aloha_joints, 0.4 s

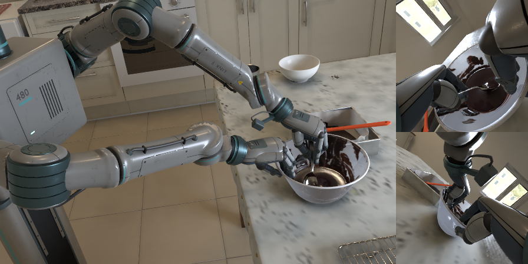R joints 89 10 71 78 19 36 -111, 645 164 85, 34 24 -91, 74 53 42, 0, tips 15 39 122, 21 53 120, 5 52 123, -12 56 119, -27 63 108. L joints 121 -11 -20 83 -66 20 72, 702 256 64, 16 1 -99, -99 -4 -16, 0, tips 16 -45 121, 24 -54 121, 6 -50 122, -8 -29 68, -17 -31 60. Torso joints 741. Camera 835 -559 683, -41 74 -53, 90 41 -13
[2.109, -0.188, -0.354, 1.449, -1.145, 0.342, 1.254, 0.00, 0.016, -0.045, 0.121, 0.024, -0.054, 0.121, 0.006, -0.050, 0.122, -0.008, -0.029, 0.068, -0.017, -0.031, 0.060, 1.557, 0.180, 1.245, 1.358, 0.328, 0.622, -1.936, 0.00, 0.015, 0.039, 0.122, 0.021, 0.053, 0.120, 0.005, 0.052, 0.123, -0.012, 0.056, 0.119, -0.027, 0.063, 0.108, 0.741]

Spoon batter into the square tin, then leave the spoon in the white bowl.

[2.109, -0.189, -0.354, 1.449, -1.144, 0.342, 1.254, 0.06, 0.015, -0.037, 0.122, 0.024, -0.058, 0.122, 0.006, -0.058, 0.123, -0.009, -0.032, 0.075, -0.018, -0.032, 0.069, 1.557, 0.180, 1.245, 1.358, 0.328, 0.623, -1.936, 0.06, 0.015, 0.036, 0.122, 0.021, 0.056, 0.122, 0.005, 0.055, 0.123, -0.012, 0.060, 0.119, -0.027, 0.064, 0.108, 0.741]
